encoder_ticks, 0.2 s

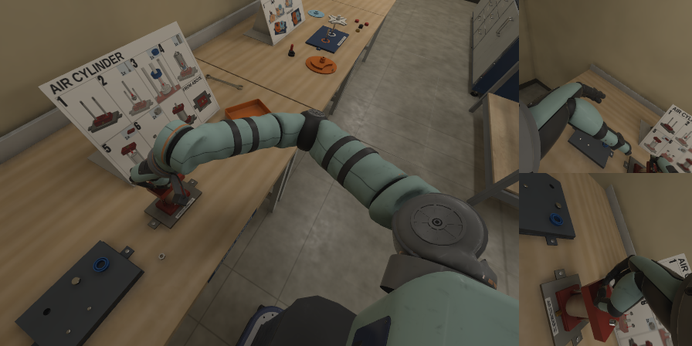R joints 71 50 -50 104 79 -93 59, 572 -132 117, 9 -18 -98, 88 48 -1, 2, tips 15 28 90, 15 49 92, 6 36 55. L joints 75 73 -25 134 -150 105 -66, 481 152 353, 52 -74 -43, -70 -66 28, 81, tips 13 10 103, 18 -89 104, 3 -89 105. Torso joints 230. Base. Camera 255 17 596, 24 -54 -81, -85 -52 10
2856,2616,1483,3228,2945,987,2715,2,15,28,90,15,49,92,6,36,55,2899,2877,1758,3574,336,3245,1302,81,13,10,103,18,-89,104,3,-89,105,230,0,0,2048

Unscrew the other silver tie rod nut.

2831,2632,1513,3218,2981,1076,2524,0,16,42,82,19,33,82,6,36,54,2898,2878,1759,3574,337,3245,1302,81,13,10,103,18,-89,104,3,-89,105,230,0,0,2048
